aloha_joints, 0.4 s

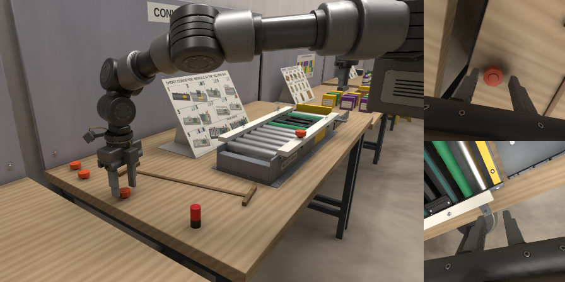R joints 126 51 -120 130 -75 16 -15, 410 -340 1047, 0 0 -100, 0 -100 0, 30. L joints 88 52 -119 50 -65 18 -68, 540 613 849, 0 0 -100, 33 -94 0, 50. Torso joints 754. Base. Camera -114 916 1214, 69 -65 -33, -69 -73 1
[1.534, 0.904, -2.069, 0.879, -1.133, 0.306, -1.183, 0.46, 2.202, 0.897, -2.101, 2.274, -1.312, 0.275, -0.257, 0.27, 0.754, 0.000, 0.000, 0.000]

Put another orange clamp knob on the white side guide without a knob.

[1.508, 0.895, -2.068, 0.860, -1.112, 0.311, -1.184, 0.46, 2.202, 0.897, -2.101, 2.274, -1.312, 0.275, -0.257, 0.27, 0.754, 0.000, 0.000, 0.000]
